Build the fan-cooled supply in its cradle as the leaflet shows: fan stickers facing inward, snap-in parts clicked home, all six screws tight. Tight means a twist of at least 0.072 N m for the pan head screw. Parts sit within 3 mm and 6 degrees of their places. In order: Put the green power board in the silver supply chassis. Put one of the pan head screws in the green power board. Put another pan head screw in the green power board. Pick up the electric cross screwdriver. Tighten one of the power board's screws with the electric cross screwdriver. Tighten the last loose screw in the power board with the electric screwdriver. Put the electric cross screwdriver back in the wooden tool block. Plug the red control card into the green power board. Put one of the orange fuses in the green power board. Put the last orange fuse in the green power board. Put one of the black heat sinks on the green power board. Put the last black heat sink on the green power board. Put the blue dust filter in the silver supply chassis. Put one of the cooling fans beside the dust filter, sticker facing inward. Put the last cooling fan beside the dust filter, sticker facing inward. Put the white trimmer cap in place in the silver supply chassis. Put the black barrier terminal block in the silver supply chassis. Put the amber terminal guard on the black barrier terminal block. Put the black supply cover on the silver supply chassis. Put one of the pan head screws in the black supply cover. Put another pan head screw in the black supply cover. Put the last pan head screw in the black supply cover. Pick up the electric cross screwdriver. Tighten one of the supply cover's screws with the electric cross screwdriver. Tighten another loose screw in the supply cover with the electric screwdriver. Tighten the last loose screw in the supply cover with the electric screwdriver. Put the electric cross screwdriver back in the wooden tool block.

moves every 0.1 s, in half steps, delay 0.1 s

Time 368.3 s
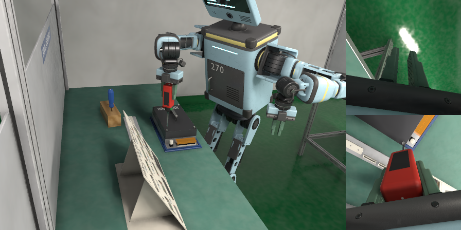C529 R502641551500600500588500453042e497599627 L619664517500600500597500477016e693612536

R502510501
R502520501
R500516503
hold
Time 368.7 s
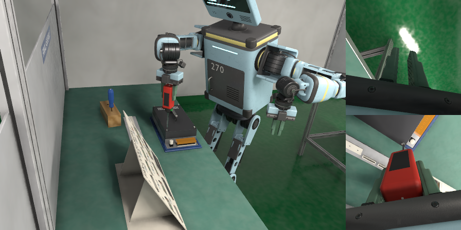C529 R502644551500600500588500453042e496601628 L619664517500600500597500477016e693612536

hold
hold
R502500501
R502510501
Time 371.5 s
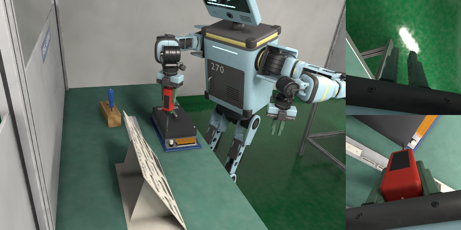C529 R503646552499600500588501453042e496602628 L619664517500600500597500477016e693612536

R500514500
hold
R500512500
hold
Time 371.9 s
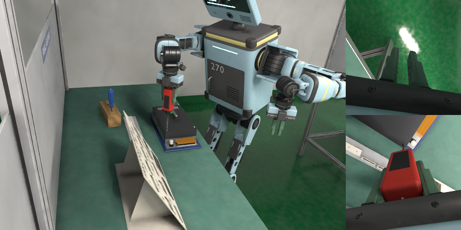C529 R503646552499600500588501453042e496602628 L619664517500600500597500477016e693612536

hold
R500512500
hold
hold
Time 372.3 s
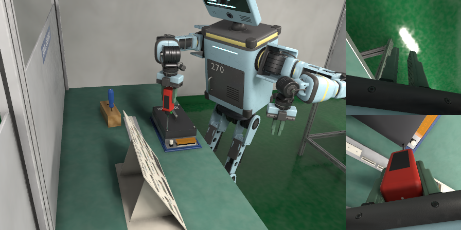C529 R503646552499600500588501453042e496602628 L619664517500600500597500477016e693612536

R500512500
hold
R500514500
hold
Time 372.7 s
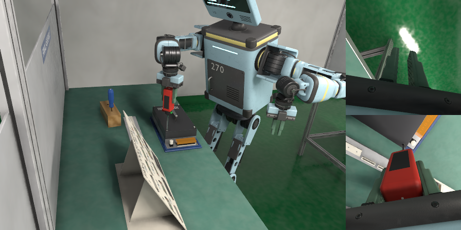C529 R503647552499600500588501453041e496602628 L619664517500600500597500477016e693612536

hold
hold
hold
hold
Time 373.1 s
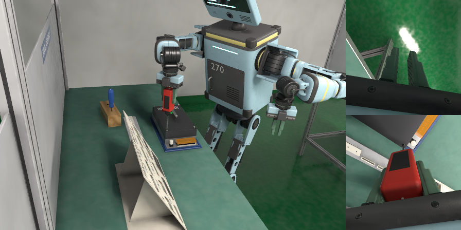C529 R503647552499600500589501454042e496602628 L619664517500600500597500477016e693612536

hold
hold
hold
R498512499
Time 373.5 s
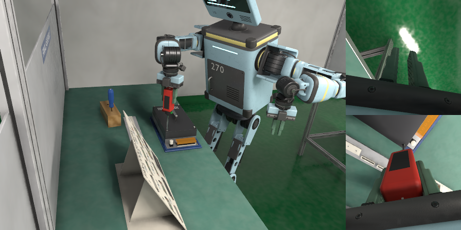C529 R503647552499600500589501455042e496602628 L619664517500600500597500477016e693612536

hold
hold
R500510500501500498500
R500504500501494498500
R500498500
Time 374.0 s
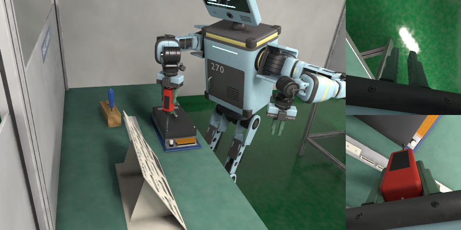C529 R503647552499600500590501456042e496602628 L619664517500600500597500477016e693612536

R504488501
R525472508
R548462514500502497500
R566470521500506497500
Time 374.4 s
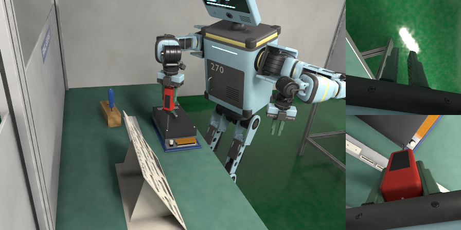C529 R506643553500600500590501457042e496600628 L618663517500600500597500477016e693612536

R572482524501506498500
R563488519500506500500e502492501
R554492514e503492500
R563494519501504498500e505496497
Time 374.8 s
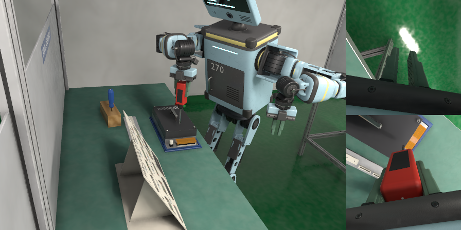C529 R520639557500600500588500453042e495599629 L619663517500600500597500477016e693612536

R574502523503506497500e506504492
R567510520501506498500e505506494
R548520514
R525514508
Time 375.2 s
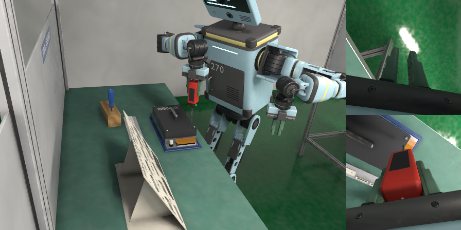C529 R534641561501600500587500450042e497600628 L619664517500600500597500477016e693612536

hold
R500500500
hold
hold
R500498500500502500500
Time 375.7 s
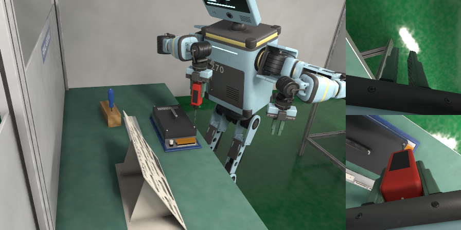C529 R536642561501600500587499450042e497601627 L619664517500600500597500477016e693612536

R500504497
R500512494
R500514494
hold
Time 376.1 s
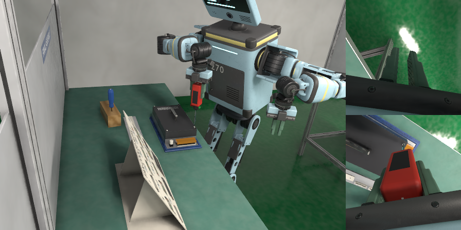C529 R536644561501600500586499449042e497601627 L619664517500600500597500477016e693612536

hold
hold
R500504503
R500512503
R500518503
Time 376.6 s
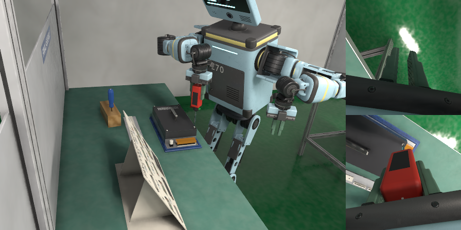C529 R536645561501600500586499449042e497603627 L619664517500600500597500477016e693612536

R502516501
hold
hold
R500514500
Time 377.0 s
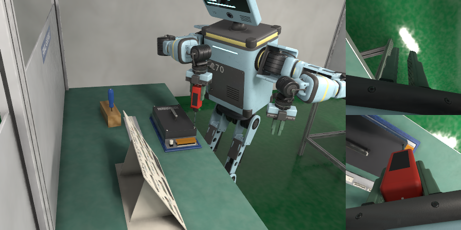C529 R536646561501600500586499449042e497603627 L619664517500600500597500477016e693612536

R500512500
hold
R500510500
hold
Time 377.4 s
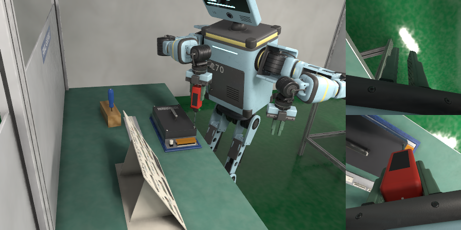C529 R536646561501600500586499449042e497603627 L619664517500600500597500477016e693612536

hold
hold
R500510500
R500512500
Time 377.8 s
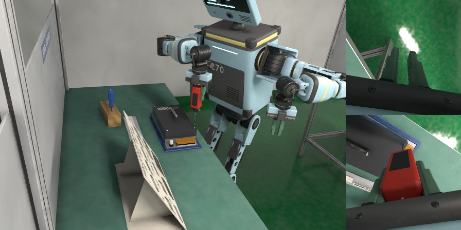C529 R536646561501600500586499449042e497603627 L619664517500600500597500477016e693612536

hold
hold
hold
hold
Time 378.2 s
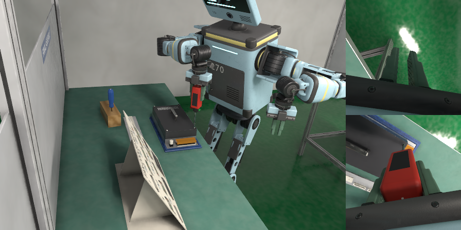C529 R536646561501600500586499449042e497603627 L619664517500600500597500477016e693612536

hold
hold
R500512500
hold
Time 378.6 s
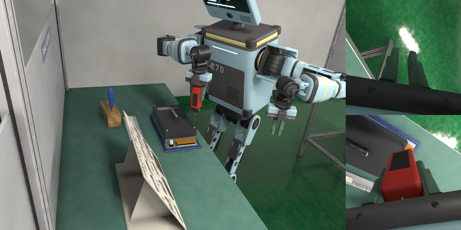C529 R536646561501600500586499449042e497603627 L619664517500600500597500477016e693612536

hold
hold
hold
R500512500
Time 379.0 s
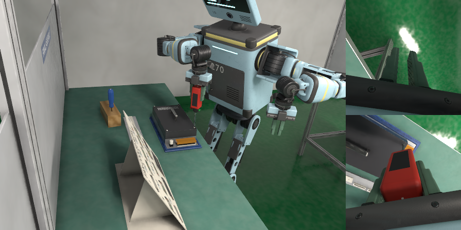C529 R536646561501600500586499449042e497603627 L619664517500600500597500477016e693612536

hold
hold
hold
R500512500
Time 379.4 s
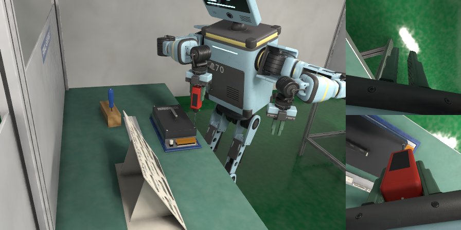C529 R536646561501600500586499449042e497603627 L619664517500600500597500477016e693612536

hold
hold
hold
R500512500
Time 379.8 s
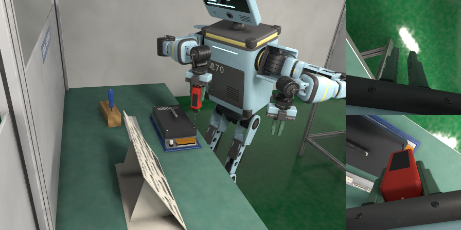C529 R536647561501600500586499449042e497603627 L619664517500600500597500477016e693612536

hold
hold
hold
R500512500
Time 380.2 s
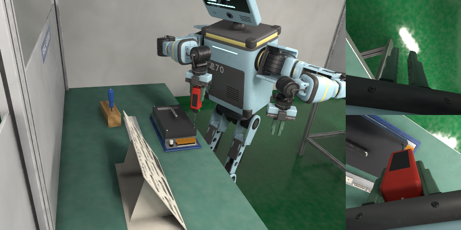C529 R536647561501600500586499449042e497604627 L619664517500600500597500477016e693612536

hold
hold
hold
hold
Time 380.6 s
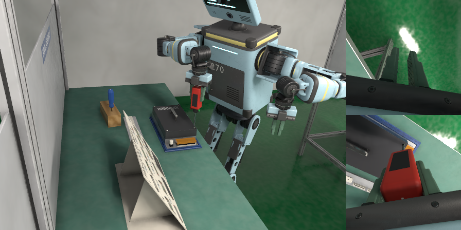C529 R536647561501600500586499450042e497604627 L619664517500600500597500477016e693612536

hold
hold
hold
R501510498501504498500
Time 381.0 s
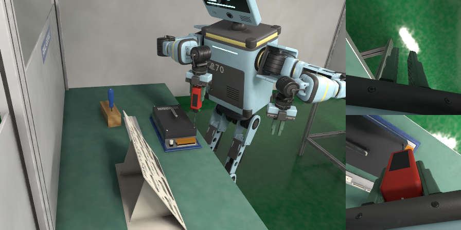C529 R536647561500600500587499451042e496604627 L619664517500600500597500477016e693612536

hold
hold
R500508500501498498500
R500504500501494498500
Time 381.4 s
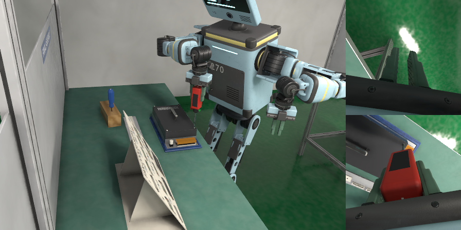C529 R536647561500600500588500452042e497604627 L619664517500600500597500477016e693612536

R500496500
R499488504
R494476523
R486470548
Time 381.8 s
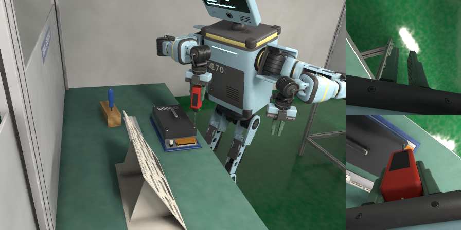C529 R535645563501600500589499454042e495603628 L619664517500600500597500477016e693612536

R478474573
R475482589
R471488596501502498500e444482576
R471490596e446468583
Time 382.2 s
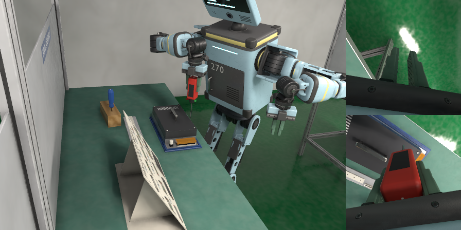C529 R530641580501600500588499453042e484601642 L619664517500600500597500477016e693612536

R471490596e452476585
R472494599503502500500
R472492599
R472496599503502500500
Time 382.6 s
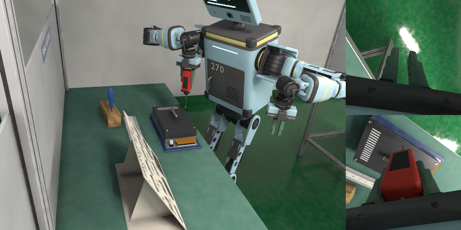C529 R524639601501600500588499452042e474598660 L619664517500600500597500477016e693612536

R473500595501502498500
R474504590500504500500
R479514571
R486518548
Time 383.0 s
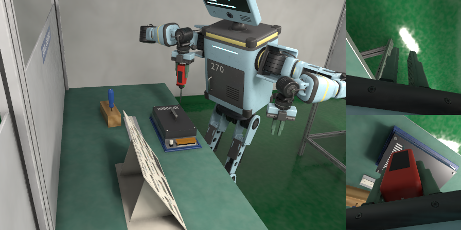C529 R518640620501600500587499450042e469601679 L619663517500600500597500477016e693612536

R494514523
hold
R500500500
R500498500
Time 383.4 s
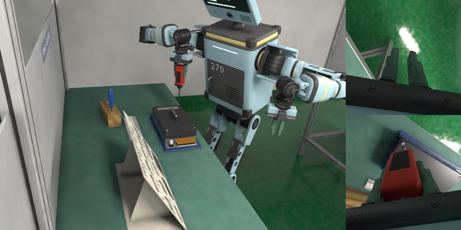C529 R517642623501600500587499450042e469602682 L619664517500600500597500477016e693612536

R500500500
R500506500
R502514501
R500510503
hold
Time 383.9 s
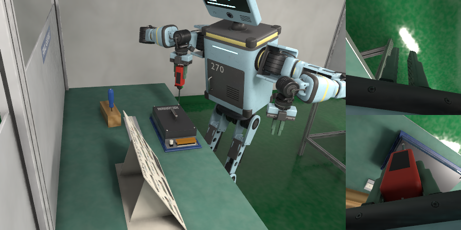C529 R517644623501600500587499450042e469603683 L619664517500600500597500477016e693612536

R500498500
hold
R500500500
R500508500
R501516498
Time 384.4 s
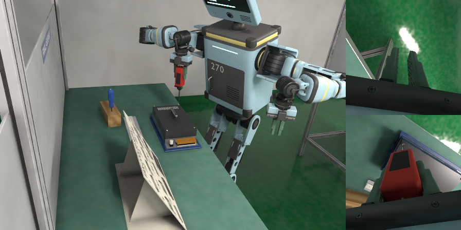C529 R517645623501600500587499450042e469604683 L619664517500600500597500477016e693612536

R501518498
R500516500
R500514500
R500512500
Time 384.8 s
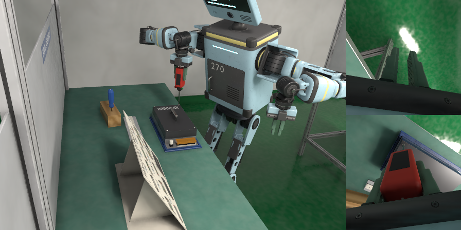C529 R517646623501600500587499450042e469604682 L619664517500600500597500477016e693612536

R500510500
hold
R500508500
hold
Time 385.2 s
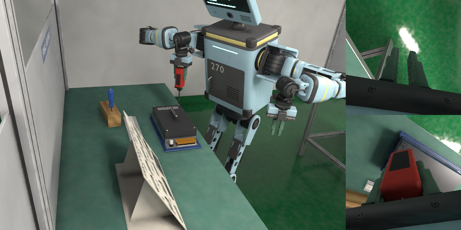C529 R517646623501600500587499450042e469604682 L619664517500600500597500477016e693612536

hold
hold
R500508500
hold
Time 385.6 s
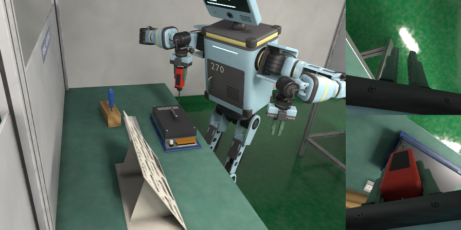C529 R517646623501600500587499450042e469604682 L619664517500600500597500477016e693612536

R500510500
hold
hold
R500508500
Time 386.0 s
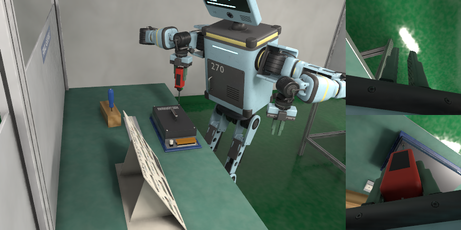C529 R517646623501600500587499450042e469604682 L619664517500600500597500477016e693612536

hold
hold
R500510500
hold
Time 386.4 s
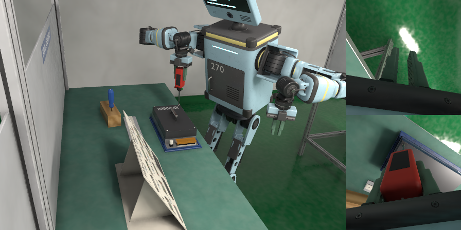C529 R517646623501600500587499450042e469604682 L619664517500600500597500477016e693612536

hold
R500508500
hold
hold
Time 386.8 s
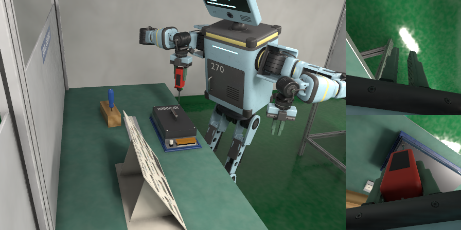C529 R517646623501600500587499450042e469605682 L619664517500600500597500477016e693612536

R500510500
hold
hold
hold
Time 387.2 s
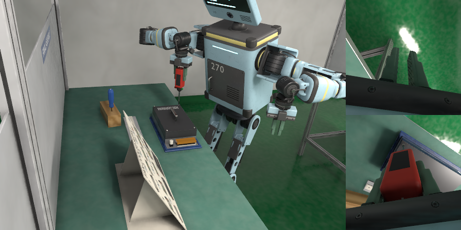C529 R517646623501600500587499450042e469605682 L619664517500600500597500477016e693612536

hold
hold
hold
hold
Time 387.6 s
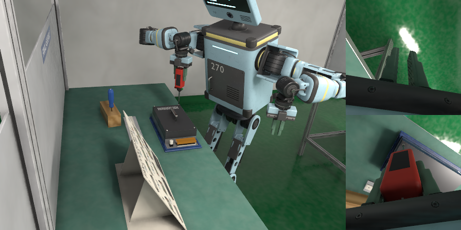C529 R517647623501600500587499450042e469605682 L619664517500600500597500477016e693612536

R500510500
hold
hold
hold
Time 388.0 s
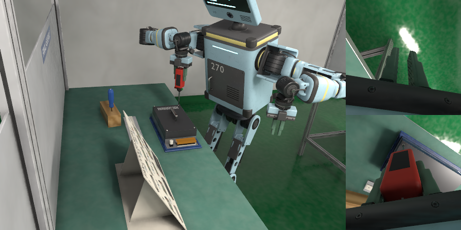C529 R517647623501600500587499450042e469605682 L619664517500600500597500477016e693612536

hold
hold
hold
R500508500
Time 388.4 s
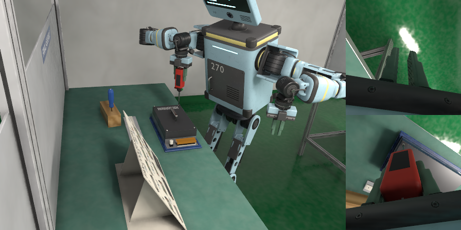C529 R517647623501600500587499451042e469605682 L619664517500600500597500477016e693612536

R500510500
hold
hold
hold
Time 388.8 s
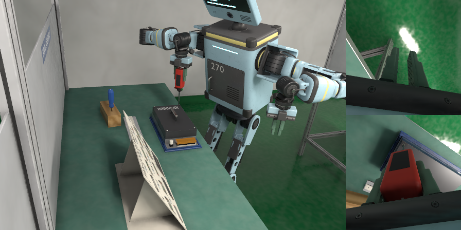C529 R517647623501600500587499451042e469605683 L619664517500600500597500477016e693612536

hold
hold
R500508500
hold
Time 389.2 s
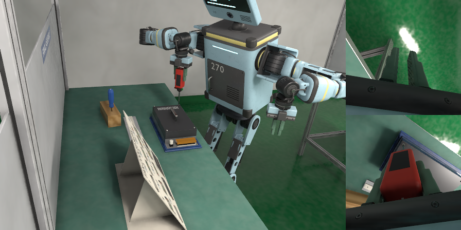C529 R517647623501600500588499452042e469605683 L619664517500600500597500477016e693612536

hold
R500510500
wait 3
R500506500501498498500
R500500500501494498500
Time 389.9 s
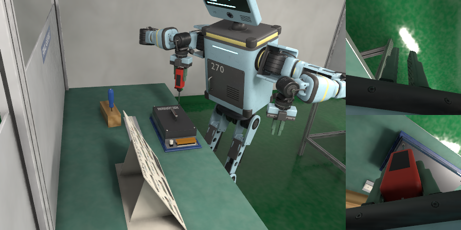C529 R517647623501600500588499452042e469605683 L619664517500600500597500477016e693612536

R500492500501494498500
R497484500
R477470494500500500500
R452466486
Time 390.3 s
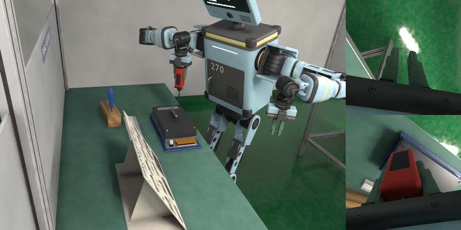C529 R515644623501600501589499455042e469604683 L619663517500600500597500477016e693612536

R435472482500502500500
R426482479500504500500
R436488480
R446492483499502502500
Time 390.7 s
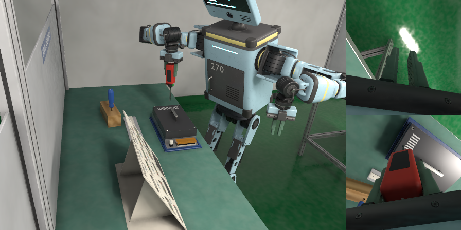C529 R501639619502600501588499453042e468603687 L619664517500600500597500477016e693612536

R439494483499502502500
R426498479499504502500
R432510482
R449522486500502500500
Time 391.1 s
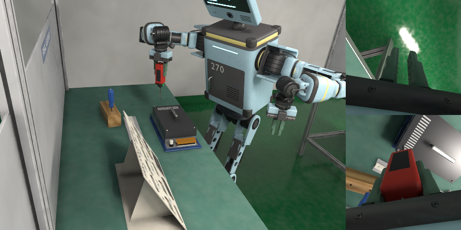C529 R487640615501600500587499451042e468604688 L619664517500600500597500477016e693612536

R475516492
R494504498
hold
hold
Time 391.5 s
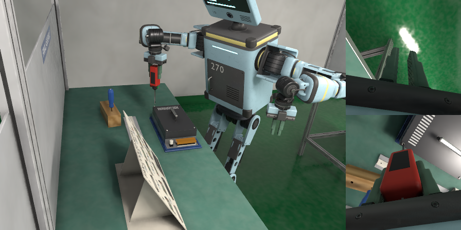C529 R484642614501600500587499451042e468605688 L619664517500600500597500477016e693612536

R500510500500502500500
R500520500501504498500e499504504
R500516500e500502503
Re500498503
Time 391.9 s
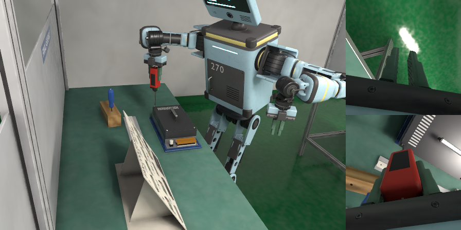C529 R484645614502600501586499449042e468606688 L619664517500600500597500477016e693612536

hold
hold
R500500500
R500508500
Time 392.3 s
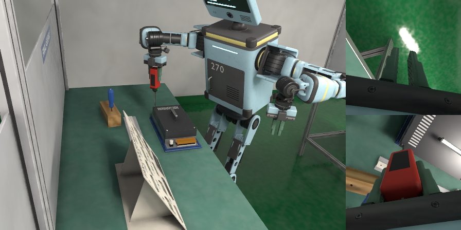C529 R484645614502600501586499449042e468606688 L619664517500600500597500477016e693612536

R500516500
R500518500
R500518500
R500516500
